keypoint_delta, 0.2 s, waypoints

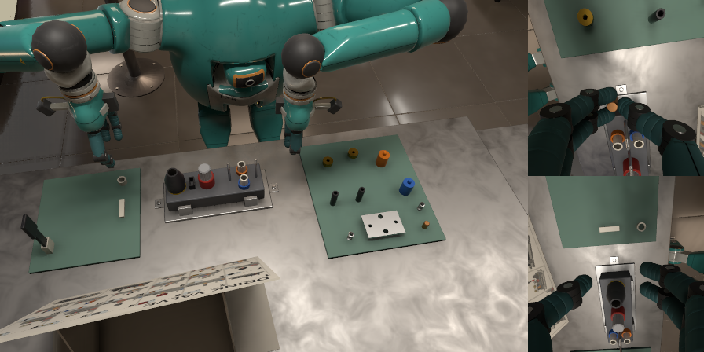R -292 615 493, 1 100 0, -14 0 99, 48, tips 0 -33 146, 12 32 146, -12 32 147. L 67 678 552, 0 100 0, -3 0 -100, 0, tips 0 9 146, 12 -7 147, -12 -8 147. Base. Camera 821, 1 82 57, 100 -1 0

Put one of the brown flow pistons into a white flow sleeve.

R500500500501500496499500504t500500500i500499500m500500500 L472495498501500499496500499t500495498i500504498m500504498 B500500500
